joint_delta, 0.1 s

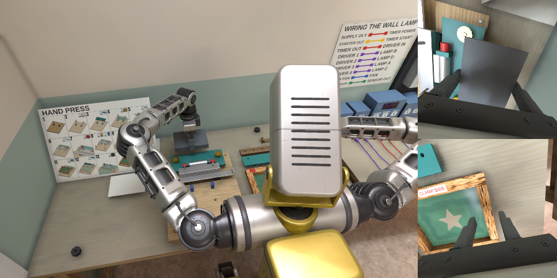R joints 127 67 -124 135 -80 81 63, 309 -244 75, 0 0 -100, 0 -100 0, 46. L joints 112 32 -115 77 111 -82 -51, 532 198 105, 1 0 -100, 100 0 1, 98. Torso joints 323. Base. Camera -235 229 814, 72 -10 -68, -17 -99 -3

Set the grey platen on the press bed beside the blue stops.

R501500500501500501500500 L557562497651505494581489 B500500500
